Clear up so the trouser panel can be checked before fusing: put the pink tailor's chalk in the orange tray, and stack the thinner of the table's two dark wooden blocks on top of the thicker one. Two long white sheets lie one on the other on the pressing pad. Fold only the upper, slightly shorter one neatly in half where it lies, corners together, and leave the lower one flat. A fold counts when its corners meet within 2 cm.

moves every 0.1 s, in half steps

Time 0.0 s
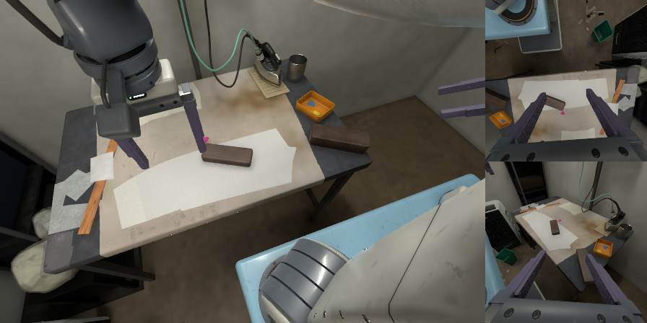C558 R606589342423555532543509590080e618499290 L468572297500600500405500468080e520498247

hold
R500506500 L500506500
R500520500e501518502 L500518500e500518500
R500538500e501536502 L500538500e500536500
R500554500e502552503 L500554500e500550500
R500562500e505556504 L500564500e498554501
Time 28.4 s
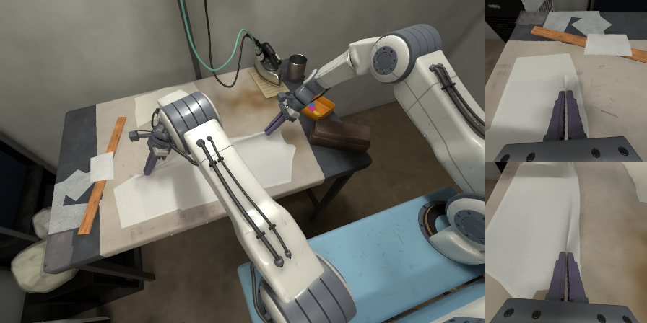C558 R516665387440578485475500597004e575565350 L406666344446579470452500588004e473573315

R504424448499518498500 L519432462502508499500
R506432439499518498500 L522440455500508500500
R506446434500518500500 L524452451500506500500
R507458431500518500500 L526464447500506500500
R506474427500518500500 L526476444500506500500
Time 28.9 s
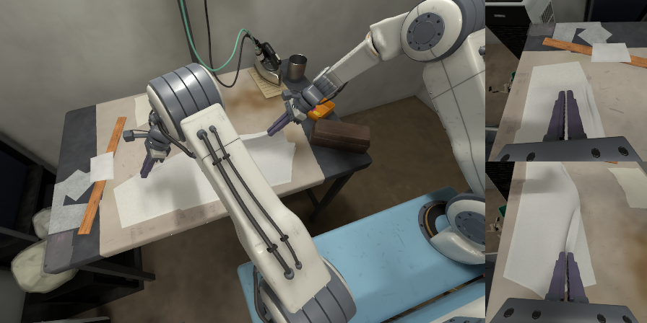C558 R517653374439579493488499599004e576546339 L411655335444579474457499590004e476556309

R507488424500518500500 L527488441499506498500
R507504424500518500500 L527502441499506498500
R508516425500518500500 L526514444499508498500
R507532431499518498500 L526528447500508500500
R506544434499518498500 L525538450500508500500
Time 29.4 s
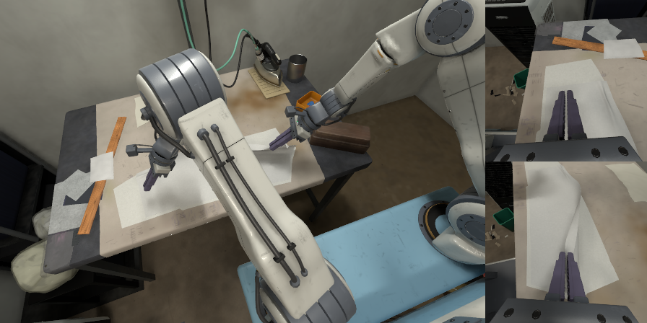C558 R518655359438579501501500600004e575539332 L416657323443579477462500592004e478548304

R506556439500518500500 L523548454500506500500
R507566445500518500500 L520556459500506500500
R507572455500518500500 L517562466500506500500
R506572464500518500500 L515562472500508500500
R505554476 L512546482
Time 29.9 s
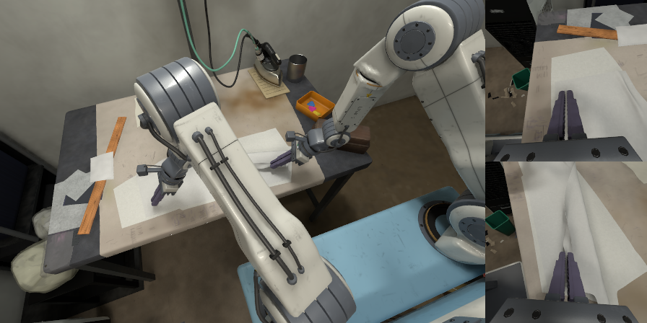C558 R519669349439579508513500599004e567545333 L419669316442579479466500594004e475551305

hold
hold
hold
hold
R500500500
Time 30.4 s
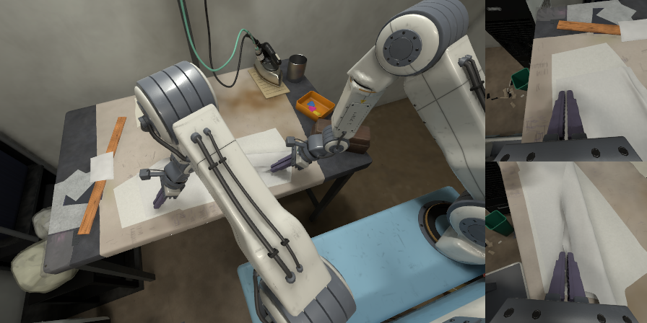C558 R520671348439579509515500599004e565548334 L420671315442579480467500594004e474553305

hold
L499500498
hold
L496500498
hold
hold
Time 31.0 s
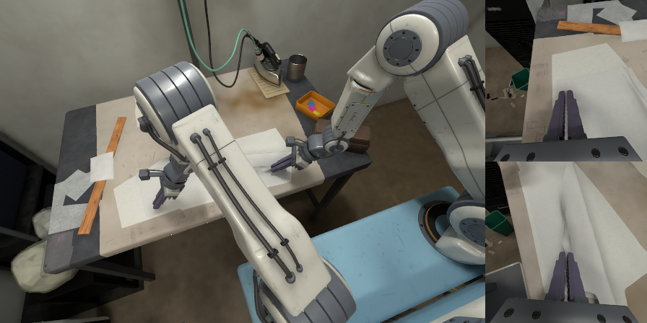C558 R520671348439579509515500599004e565548334 L420671315442579480467500594004e474553305

L500500500
hold
hold
L488478528500500500509
L474460556500498500515
L459456584500496500500
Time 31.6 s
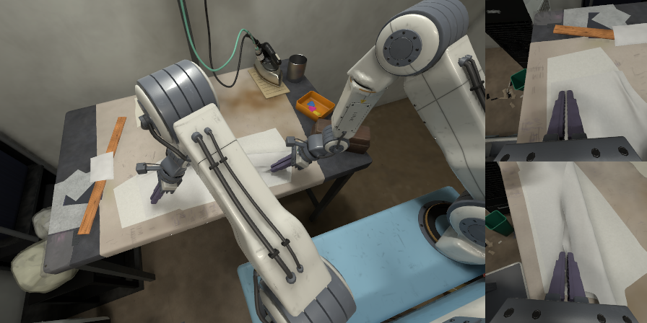C558 R520671348439579509515500599004e565548334 L417667320442579480466500594004e475552305

L456466596500490500520
L453484603500486500500
L452500604500482500516
L452510604500480500500
L455514599500480500500
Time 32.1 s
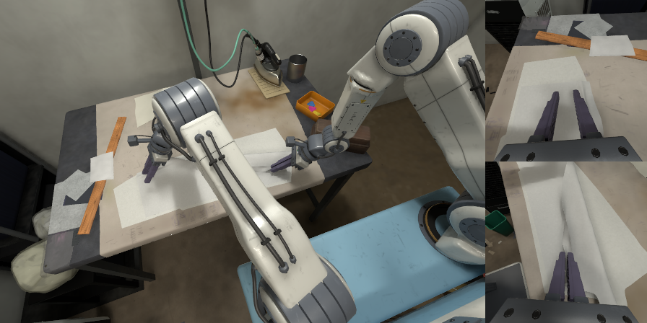C558 R520671348439579509515500599004e565548334 L407665341444579473456500590028e474564312

L468510572502486499500
L483504542502492499500
hold
hold
hold
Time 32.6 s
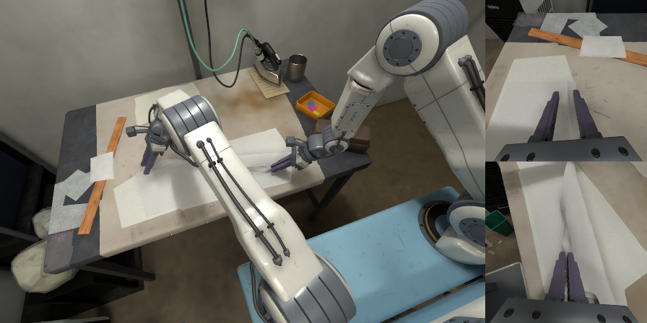C558 R520671348439579509515500599004e565548334 L404666348447579470451500587028e473575316

L500500500
L500512500
L500532497
L500546497
L500546497
R500500500 L502534499
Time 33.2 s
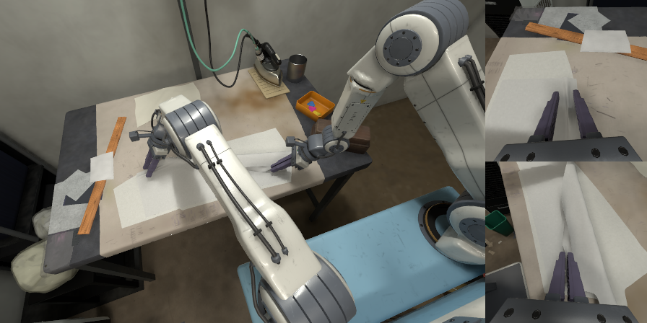C558 R520671348439579509515500599004e565548334 L405672347446579470451500587028e472579317

L500520500
hold
hold
hold
L500508500500500500490
L500508500500500500490
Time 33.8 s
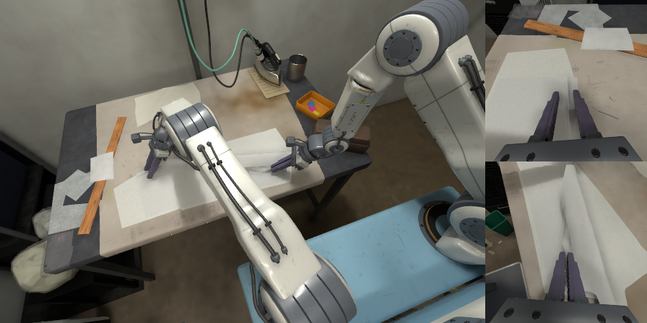C558 R520671348439579509515500599004e565548334 L405673347446579470451500587026e472581317

L500508500502500499490
hold
L502508499502500499495
hold
hold
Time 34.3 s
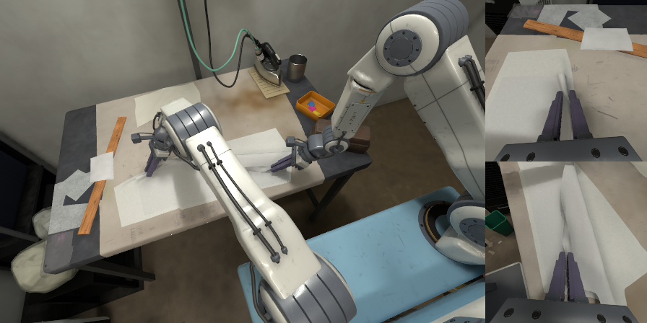C558 R520671348439579509515500599004e565548334 L404673348446579471452499587013e472581317

hold
L502508499499500498495
hold
hold
hold
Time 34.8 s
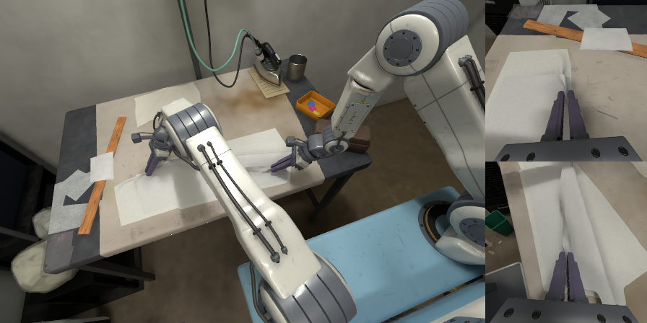C558 R520671348439579509515500599004e565548334 L404673348446578470452499588007e472581317

L500508497500500497497
hold
L500508497
hold
hold
L500508497500500500500
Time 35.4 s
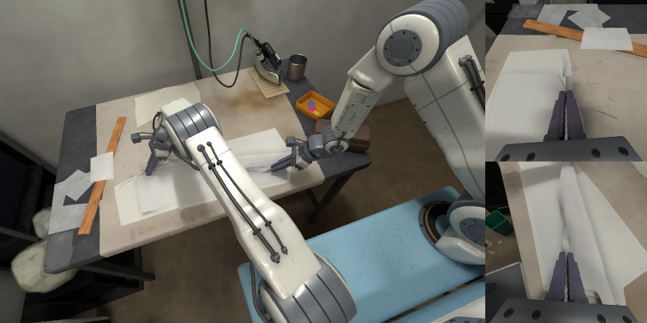C558 R520671348439579509515500599004e565548334 L404673348446579471452500588003e472581317

hold
hold
hold
L500502497499500498507
L500496497499500498519
L500492497
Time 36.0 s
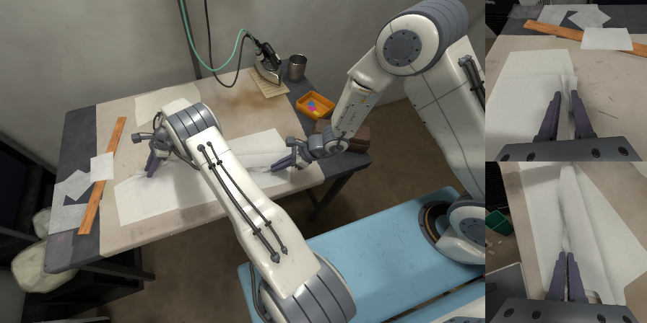C558 R520671348439579509515500599004e565548334 L405673348446579470452500588022e472581317

L500486500500500500512
L500472500
L500462500500500500510
L500454500
L500454500
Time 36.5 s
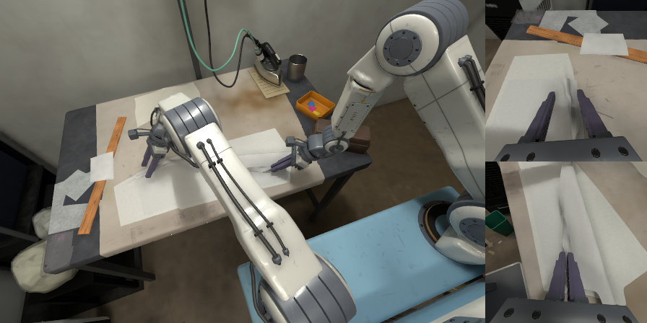C558 R520671348439579509515500599004e565548334 L404668348446579470452500588044e473576316

L500466500
hold
hold
hold
hold
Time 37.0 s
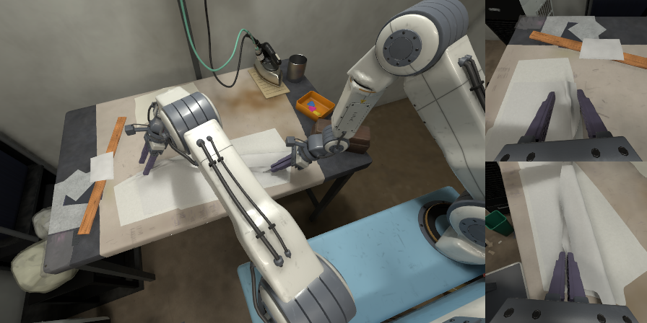C558 R520671348439579509515500599004e565548334 L404664347446579470452500588044e473573315

L518502522500508500496
L534508540500516500494
L537518545500518500500
L529530536500514500500
L517540520
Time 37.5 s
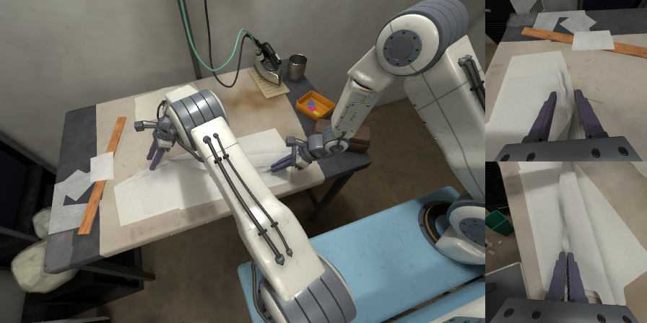C558 R520671348439579509515500599004e565548334 L409666353444579475459500591038e476574318

L508542511
L504532502502502499500
hold
hold
L500502500
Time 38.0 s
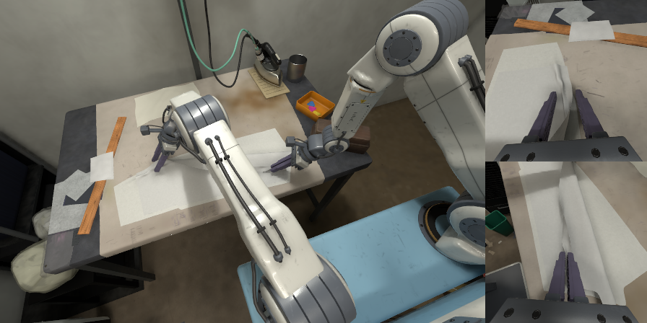C558 R520671348439579509515500599004e565548334 L411672355444579476461500592038e477578319

hold
hold
L500500500500500500486
hold
hold
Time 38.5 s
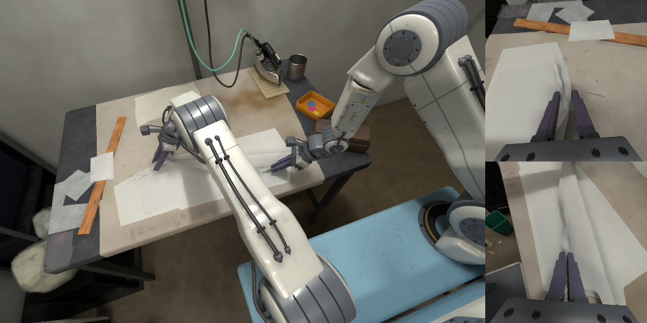C558 R520671348439579509515500599004e565548334 L411672355444579476461500592024e477578319

hold
L500500500500500500487
hold
hold
hold
L500498500500500500495
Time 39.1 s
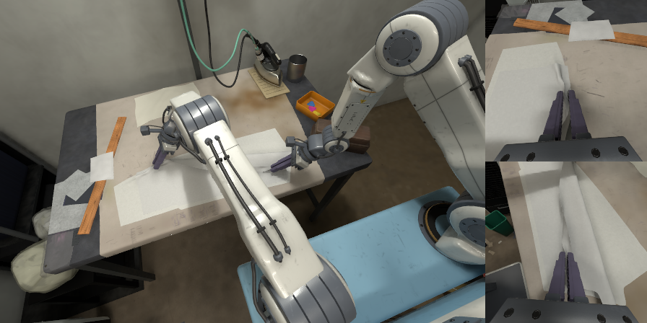C558 R520671348439579509515500599004e565548334 L411672355444579476461500592011e477578319

L500498500500500500495
L500498500500500500495
L500500500
hold
hold
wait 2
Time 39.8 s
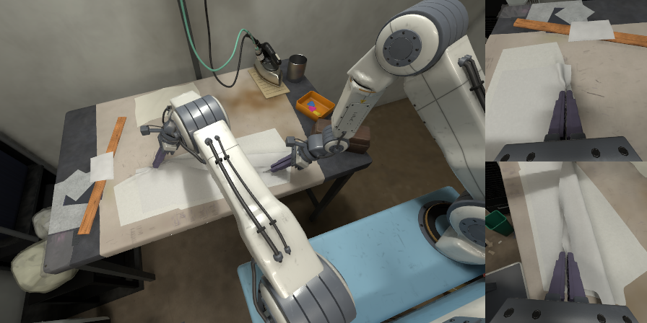C558 R520671348439579509515500599004e565548334 L411672355444579476461500592002e477578319

L505472489500502500500
L509446479
L514426465500504500500
L519424454
L522432445500504500500
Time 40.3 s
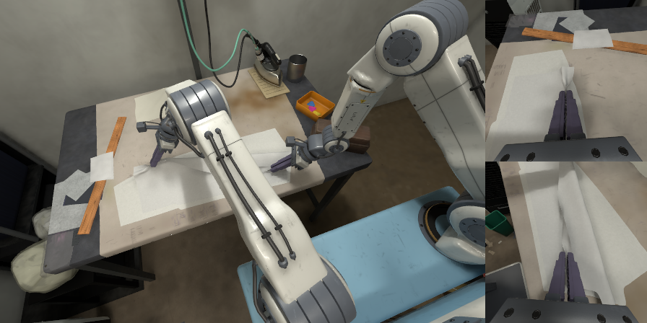C558 R520671348439579509515500599004e565548334 L412662350443579478463499593002e478566316

L524440438
L527456431500504500500
L529468427
L531486426497504500500
L531502426
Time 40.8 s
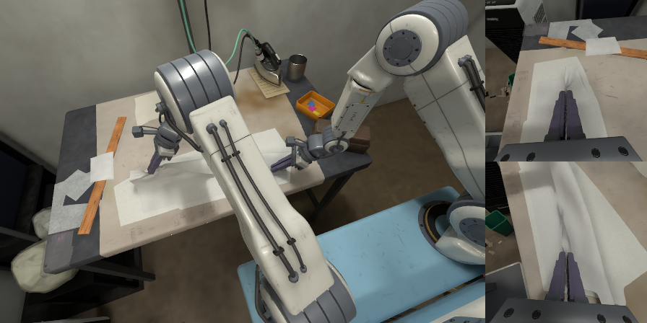C558 R520671348439579509515500599004e565548334 L418653337442579479465499594002e481549308

L529518427499504498500
L528534430
L526548437500504500500
L523562444
L519572452500504500500
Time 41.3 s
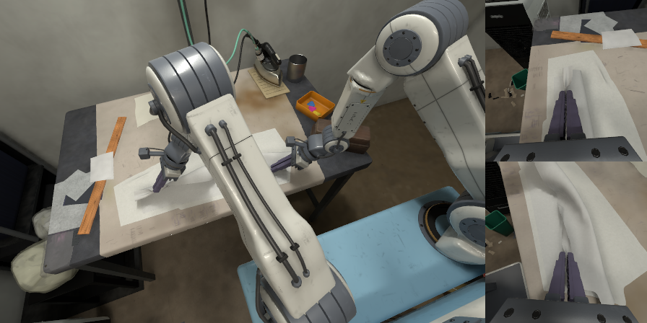C558 R520671348439579509515500599004e565548334 L423660323442579480467500595002e480547305

L518574460
L511554475
L508530487
L504512495
hold
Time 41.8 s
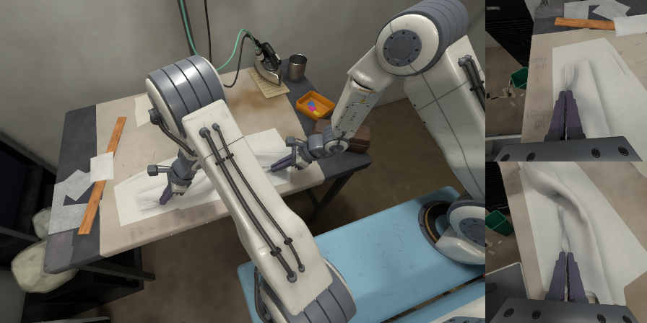C558 R520671348439579509515500599004e565548334 L425670318442579481469500595002e478552307

hold
hold
hold
R492506499 L497504507
R484510499 L498508514
R484510499 L497510520
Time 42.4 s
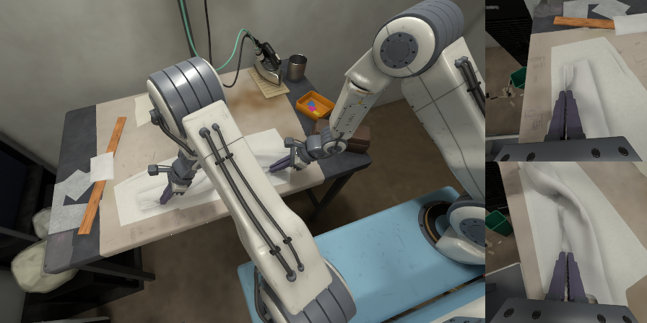C558 R518672348439579509515500599004e564549334 L425671319442579481469500595002e478553308

R492506499500500500511 L497510520500502500515
L499508516500502500513
hold
L501502504500500500500
hold
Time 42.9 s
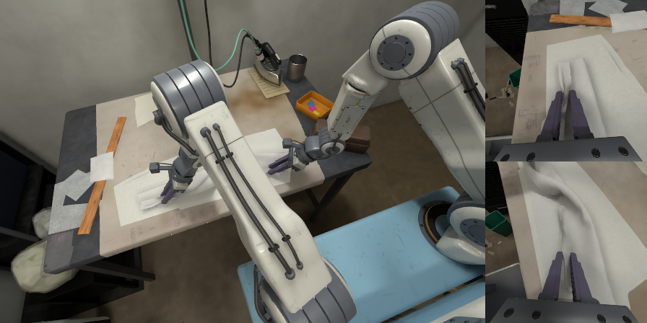C558 R517673348439579509515500599015e563550334 L425672321442579481469500595015e478555309

hold
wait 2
R500474500 L500474500
R502444499500500500517 L500444497500500500517
R508412494 L507412493
R515394489500500500527 L515392487500500500521
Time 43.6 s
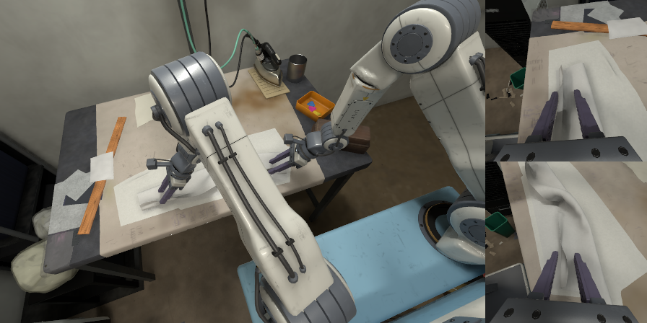C558 R518666348439579509515500599032e566543330 L425665321441579481469500595032e480549306

R520382483 L520380483
R522382482 L522380482
R517412486 L517414486
hold
L505484496
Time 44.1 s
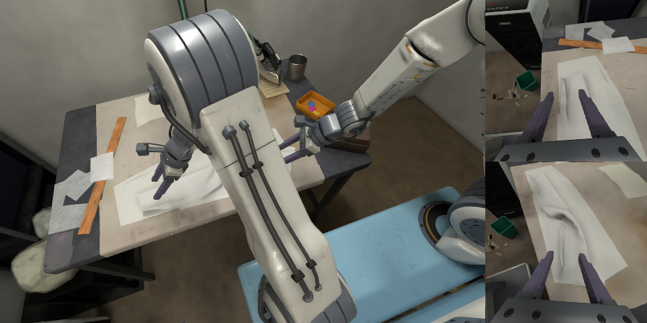C558 R521646345439579510515500599050e577528317 L428646318441579482469499595050e487534296

hold
hold
hold
hold
R501528504500502500493 L482526498500500500493
R501556512500502500485 L463554497500500500485
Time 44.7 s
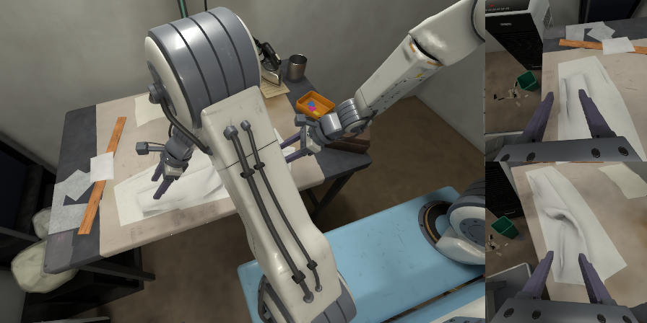C558 R521646345439579509515500599048e577528317 L428646318441579481469500595044e487534296

R501578514 L449576495
R502586516500502500493 L445582495500500500493
R503588515500504500500 L445584495
R503586515 L448584496
R501574509 L462572495
